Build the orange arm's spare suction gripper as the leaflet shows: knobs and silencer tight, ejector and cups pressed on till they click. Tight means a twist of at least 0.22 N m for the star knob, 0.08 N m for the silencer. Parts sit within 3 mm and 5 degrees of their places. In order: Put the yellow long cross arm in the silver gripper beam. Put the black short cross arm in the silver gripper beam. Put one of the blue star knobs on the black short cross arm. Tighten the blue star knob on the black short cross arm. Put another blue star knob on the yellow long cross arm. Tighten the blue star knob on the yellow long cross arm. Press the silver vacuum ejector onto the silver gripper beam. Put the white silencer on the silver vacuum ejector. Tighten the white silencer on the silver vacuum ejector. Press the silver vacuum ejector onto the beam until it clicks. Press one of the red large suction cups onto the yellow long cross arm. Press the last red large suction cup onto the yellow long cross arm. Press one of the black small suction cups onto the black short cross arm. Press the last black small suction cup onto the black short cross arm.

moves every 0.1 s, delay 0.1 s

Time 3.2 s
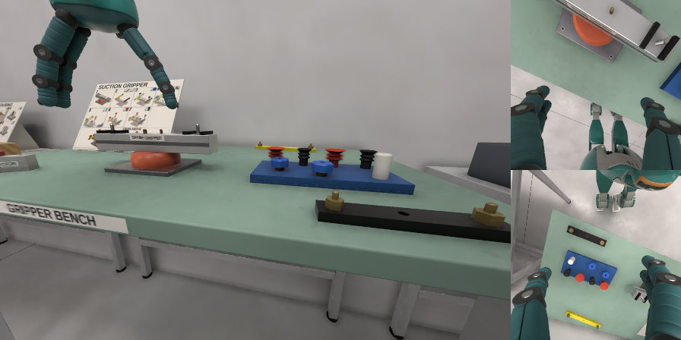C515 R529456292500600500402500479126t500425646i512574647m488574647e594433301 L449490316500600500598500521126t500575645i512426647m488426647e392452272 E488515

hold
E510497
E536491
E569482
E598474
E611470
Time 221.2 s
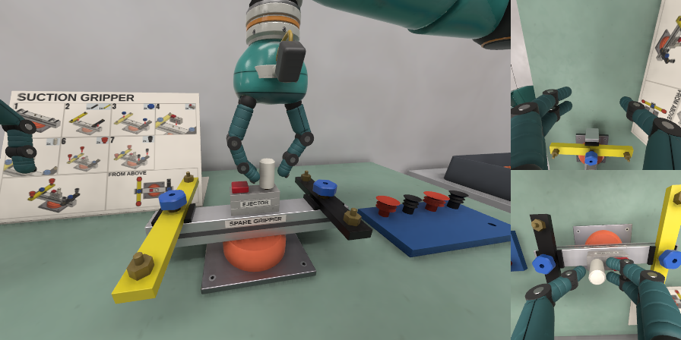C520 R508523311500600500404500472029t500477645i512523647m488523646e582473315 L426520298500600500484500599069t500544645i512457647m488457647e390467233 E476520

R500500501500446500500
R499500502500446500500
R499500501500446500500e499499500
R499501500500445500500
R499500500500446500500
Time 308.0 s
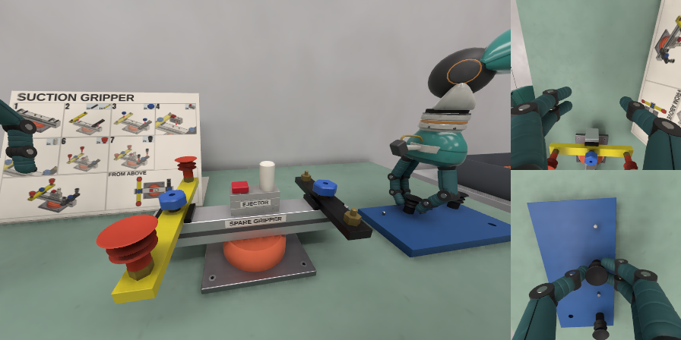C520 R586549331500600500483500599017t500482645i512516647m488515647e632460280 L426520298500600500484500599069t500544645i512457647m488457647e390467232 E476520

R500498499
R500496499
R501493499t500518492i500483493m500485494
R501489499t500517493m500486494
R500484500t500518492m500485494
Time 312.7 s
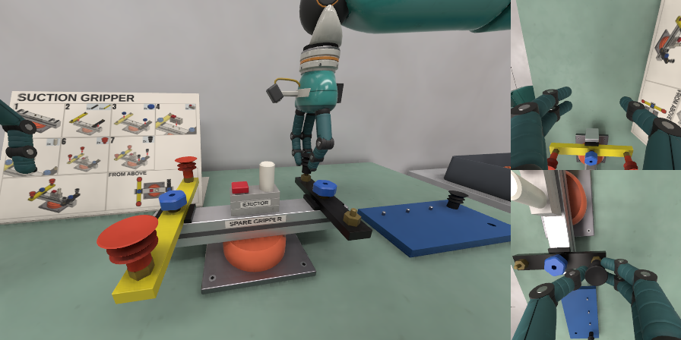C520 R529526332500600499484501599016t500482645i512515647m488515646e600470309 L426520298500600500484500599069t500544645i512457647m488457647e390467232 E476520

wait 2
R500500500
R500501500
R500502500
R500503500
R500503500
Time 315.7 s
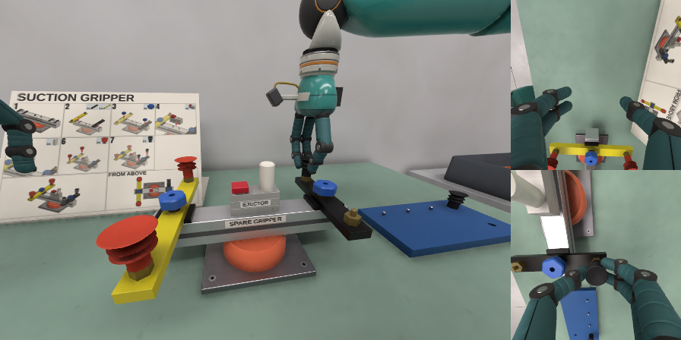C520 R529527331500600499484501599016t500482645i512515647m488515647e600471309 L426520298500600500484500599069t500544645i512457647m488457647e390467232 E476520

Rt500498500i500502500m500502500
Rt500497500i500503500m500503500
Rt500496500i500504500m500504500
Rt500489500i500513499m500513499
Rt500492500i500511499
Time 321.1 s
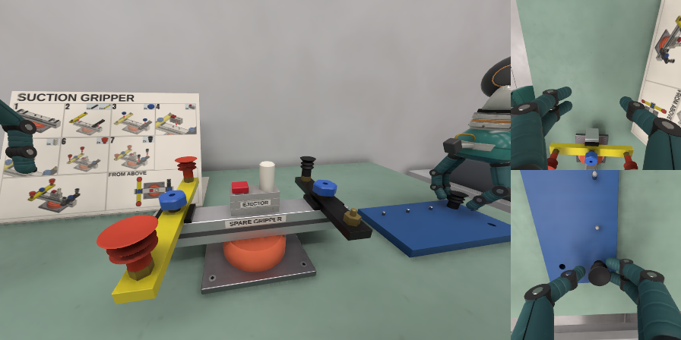C520 R615548335500600500483500599028t500477645i512521647m488523646e635454273 L426520298500600500484500599069t500544645i512457647m488457647e390467232 E476520

Rt500504500i500495500m500496500
Rt500504500i500495500m500496500
Rt500504500i500495500m500496500
Rt500501500i500499500m500501500
Rt500509497i500493497m500494498
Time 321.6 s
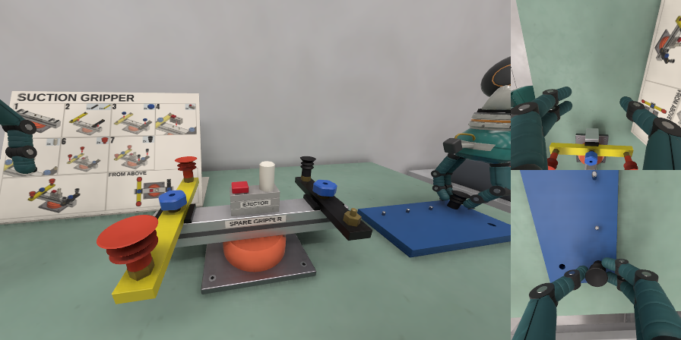C520 R615548335500600500483500599020t500481646i512517647m488519647e635454273 L426520298500600500484500599069t500544645i512457647m488457647e390467232 E476520

Rt500518492i500485494m500486495
Rt500524488i500480491m500480492
hold
Rt500522489i500480491m500480492
hold
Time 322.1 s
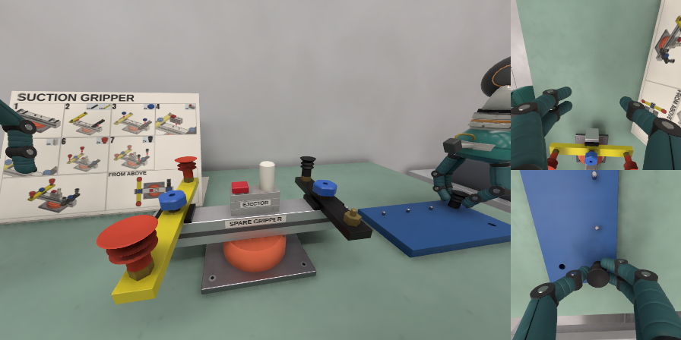C520 R615548335500600500483500599016t500484644i512515646m488518646e635454273 L426520298500600500484500599069t500544645i512457647m488457647e390467232 E476520

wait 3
R500498500
R501496500
R501492500
R500489500
R500484501
R500480501
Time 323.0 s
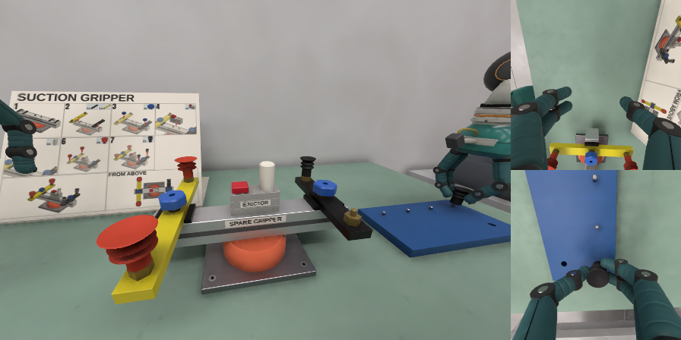C520 R615545335500600500483500599016t500484644i512515646m488518646e635452272 L426520298500600500484500599069t500544645i512457647m488457647e390467232 E476520

R497474500
R494471498
R486473495
R477478491
R469483487
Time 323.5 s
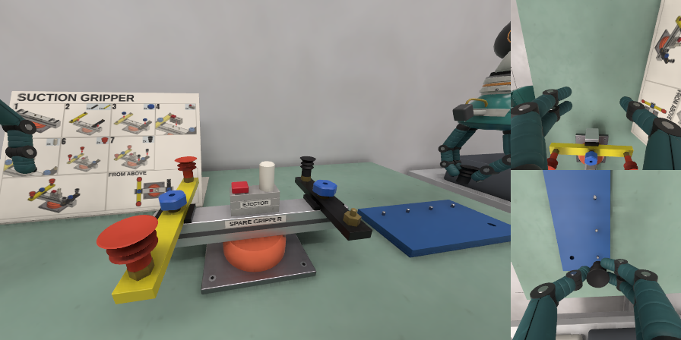C520 R612532335500600500484500599016t500484644i512515646m488518646e635448268 L426520298500600500484500599069t500544645i512457647m488457647e390467232 E476520

R465486484e501499496
R464488482
R463489482
R465488483
R465489484
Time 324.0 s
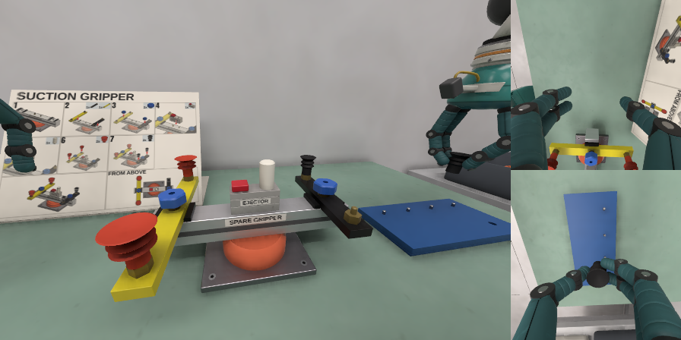C520 R592523325500600501484499599016t500484644i512515646m488518646e635446267 L426520298500600500484500599069t500544645i512457647m488457647e390467233 E476520

R465489484
R464489483
R464491483
R464492483
R464495483
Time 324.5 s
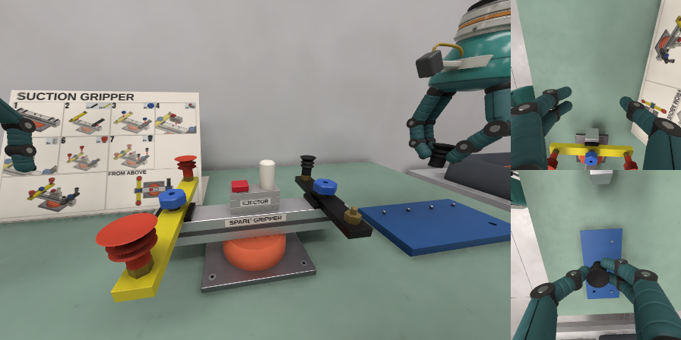C520 R575518317500600501484499599016t500484644i512515646m488518646e633448272 L426520298500600500484500599069t500544645i512457647m488457647e390467233 E476520

R464498484499500500500
R463500482
R464501482e481515530
R463501481499500499500e476513533
R463501481t500521491
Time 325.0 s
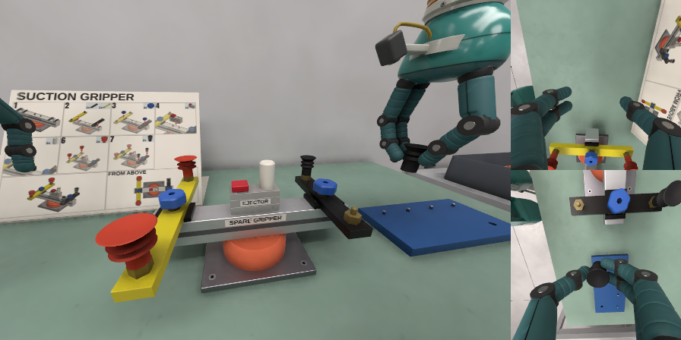C520 R553517306501600500484500599016t500484644i512515646m488518646e623457290 L426520298500600500484500599069t500544645i512457647m488457647e390467232 E476520

R462501482
R464500484
R471500487
R479500491499500500500
R489500495
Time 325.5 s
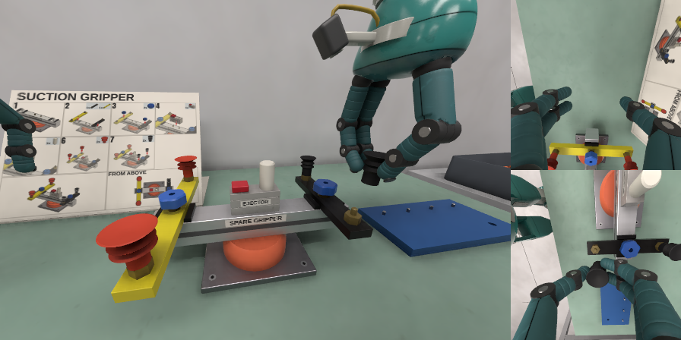C520 R536517298502600499484501599016t500484644i512515646m488518646e610463303 L426520298500600500484500599069t500544645i512457647m488457647e390467232 E476520

R496500499500500500500
hold
hold
R500503500
R500505500
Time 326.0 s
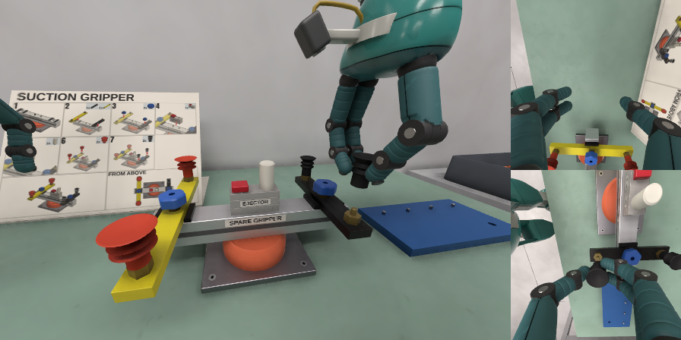C520 R533517297502600499484502599016t500484644i512515646m488518646e606464305 L426520298500600500484500599069t500544645i512457647m488457647e390467233 E476520

R500508500499500499500
R501510501
R500512501498500499500
R500511501
R500509500
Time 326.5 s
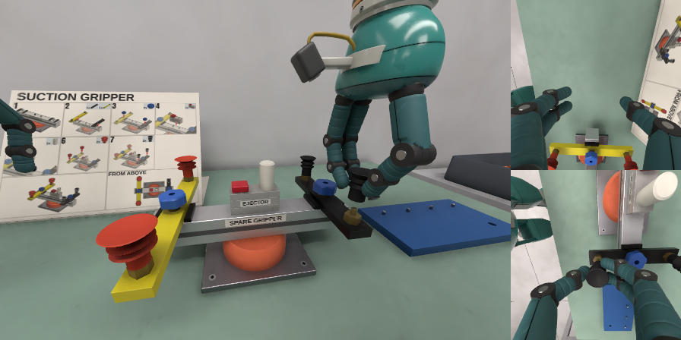C520 R533523298504600496484504599016t500484644i512515646m488518646e606467306 L426520298500600500484500599069t500544645i512457647m488457647e390467233 E476520

R500506500500500499500
hold
hold
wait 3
R500501499
R500503500
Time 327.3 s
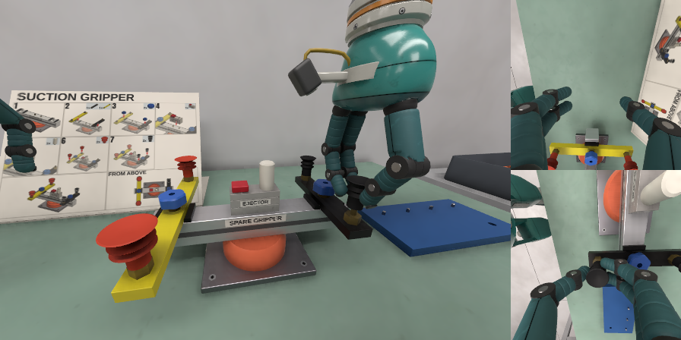C520 R533524298505600496484504599016t500484644i512515646m488518646e605468306 L426520298500600500484500599069t500544645i512457647m488457647e390467233 E476520

R500503500
R500503500
R500503500
R500503500
hold
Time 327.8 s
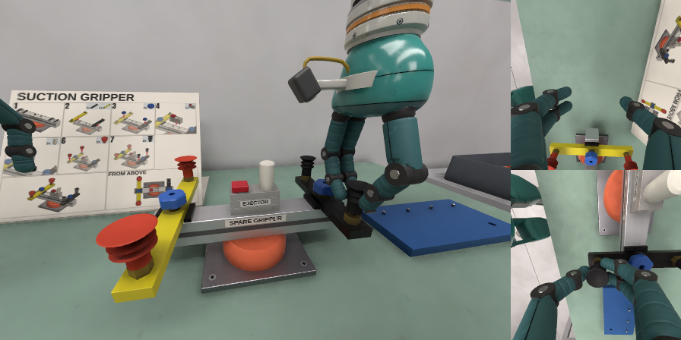C520 R534526298505600496484505599016t500484645i512515646m488518646e605469306 L426520298500600500484500599069t500544645i512457647m488457647e390467233 E476520

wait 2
R500501500
hold
R500502500
R500502500
R500503500
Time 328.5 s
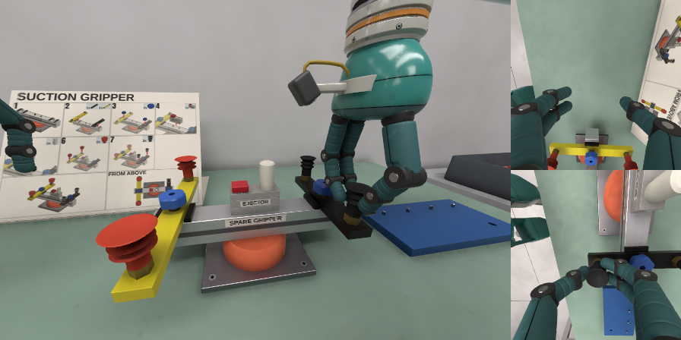C520 R534527298505600496484504599016t500484644i512515646m488518646e605469306 L426520298500600500484500599069t500544645i512457647m488457647e390467233 E476520

R500503500
R501503500
R501503500
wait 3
R500502500
R500501500
R500500500i500482492m500480491
R501499500
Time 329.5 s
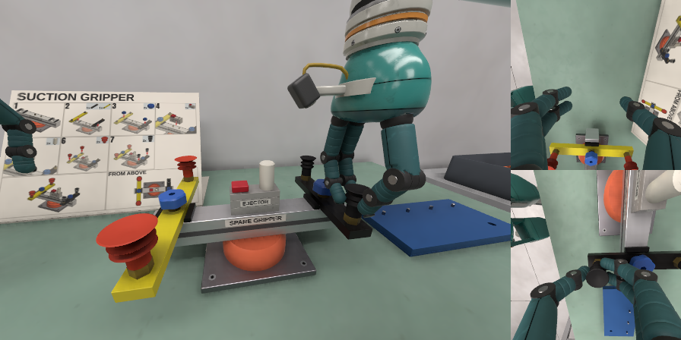C520 R534527298505600496484505599016t500484645i512515646m488518646e605469307 L426520298500600500484500599069t500544645i512457647m488457647e390467233 E476520

R501498501
R500497501
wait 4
R500499500
Rt500517493i500486495m500485494
R500499500t500506498i500495498m500495498
Rt500499500i500501500m500501500
Rt500498500i500502500m500502500
Rt500497500i500503500m500503500
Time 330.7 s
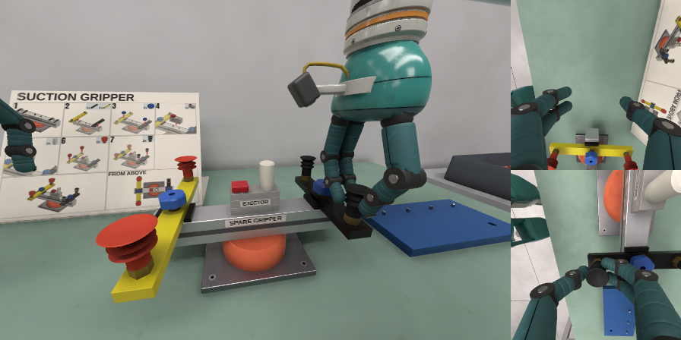C520 R533527298505600496484504599020t500481645i512517647m488520646e605469306 L426520298500600500484500599069t500544645i512457647m488457647e390467232 E476520

Rt500496500i500504500m500504500
Rt500488500i500513500m500511500
Rm500509500
Rt500492500i500509500m500506500
hold
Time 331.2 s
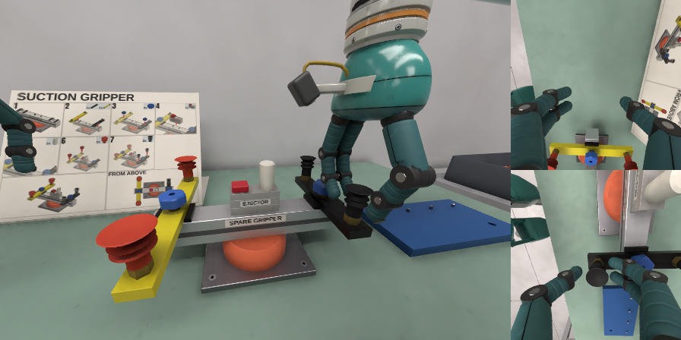C520 R533527298505600496484504599041t500470645i512528647m488529646e605469306 L426520298500600500484500599069t500544645i512457647m488457647e390467232 E476520

hold
hold
R500493500t500492500i500509500m500509500
R500485500t500487500i500513500m500513500
R500476500
R501471501
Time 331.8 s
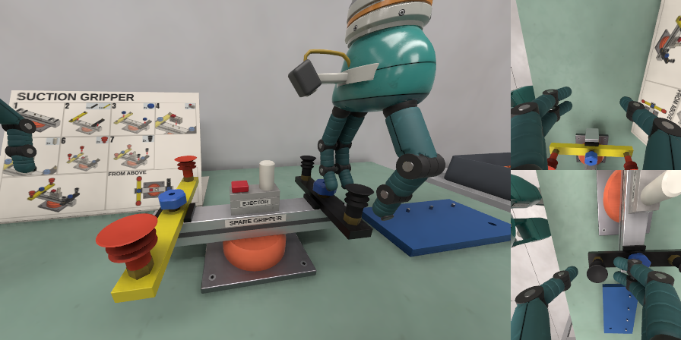C520 R533522298505600496484504599061t500460645i512538647m488538646e605466306 L426520298500600500484500599069t500544645i512457647m488457647e390467232 E476520

R506470502500500501500
R513473502
R520476502501500501500
R525478503502500502500
R526480504502500502500
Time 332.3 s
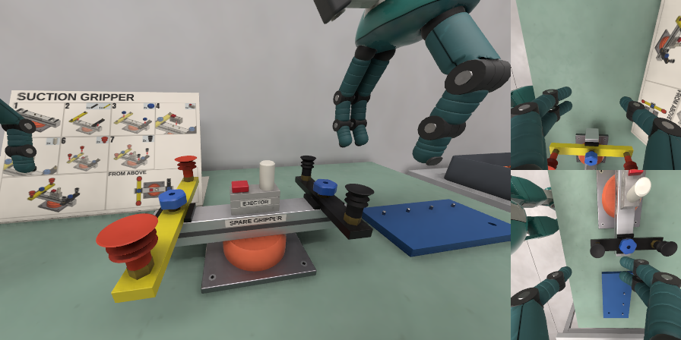C520 R540508299502600498484503599069t500456645i512542647m488542646e614458299 L426520298500600500484500599069t500544645i512457647m488457647e390467232 E476520

R524482504502500501500
R520485504501500501500
R515488502
R508494501
R502498501
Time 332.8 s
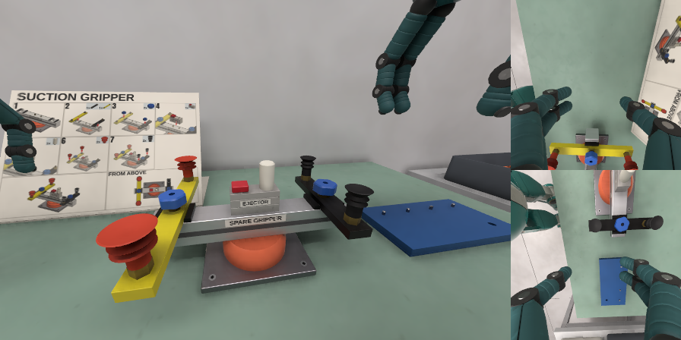C520 R551499300500600500484500599070t500456645i512543647m488542646e624453288 L426520298500600500484500599069t500544645i512457647m488457647e390467232 E476520

hold
R500500500501500500500
hold
hold
hold
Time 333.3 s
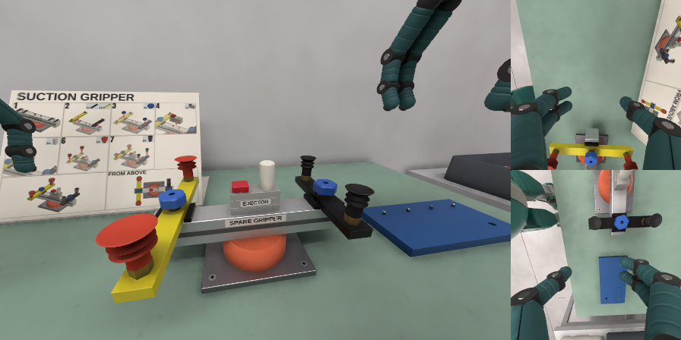C520 R551499300500600501484499599070t500456645i512543647m488542646e624453288 L426520298500600500484500599069t500544645i512457647m488457647e390467232 E476520

hold
hold
hold
hold
hold
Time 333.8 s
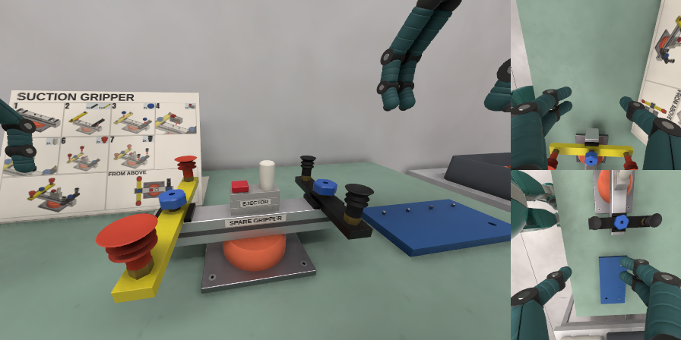C520 R551499300500600501484499599070t500456645i512543647m488542646e624453288 L426520298500600500484500599069t500544645i512457647m488457647e390467233 E476520

hold
hold
hold
hold
hold
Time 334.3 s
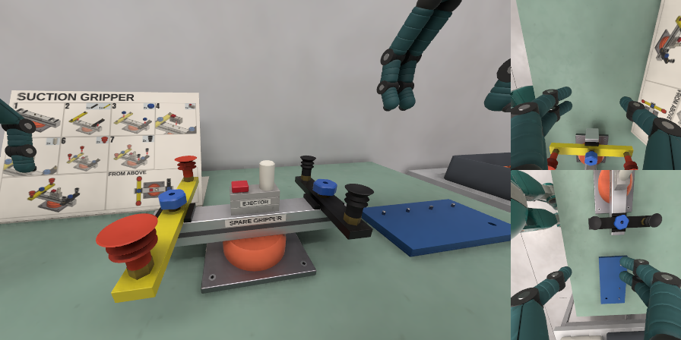C520 R551499300500600501484499599070t500456645i512543647m488542646e624453288 L426520298500600500484500599069t500544645i512457647m488457647e390467233 E476520

done
